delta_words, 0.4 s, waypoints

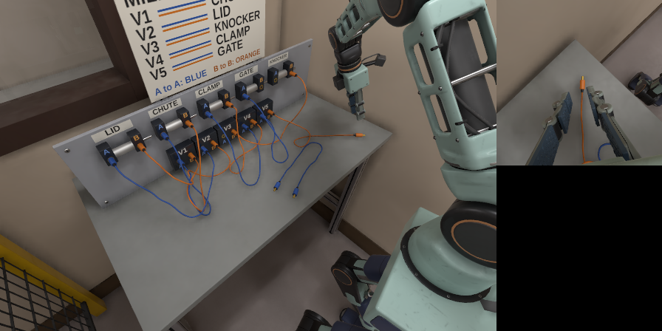R 356 504 725, 39 92 8, 19 0 -98, 30. Camera 1420, -3 72 69, 100 4 0

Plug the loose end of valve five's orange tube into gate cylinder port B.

R right 27 down 45 near 2 cw 16
